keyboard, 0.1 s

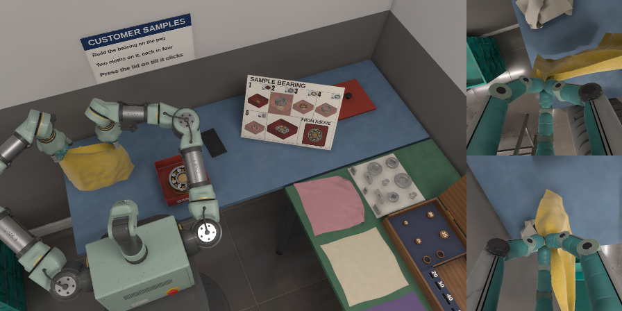R -445 1270 870, -7 98 17, -47 12 -87, 4, tips 0 -9 144, 9 4 144, -9 6 144. L -624 1249 804, -7 98 17, 82 -4 58, 0, tips 0 8 143, 9 -4 144, -6 -1 143. Base. Camera 1560, 0 84 54, 100 -1 0

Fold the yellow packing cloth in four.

R> f8 s1 x2 L> f6 s1 z3
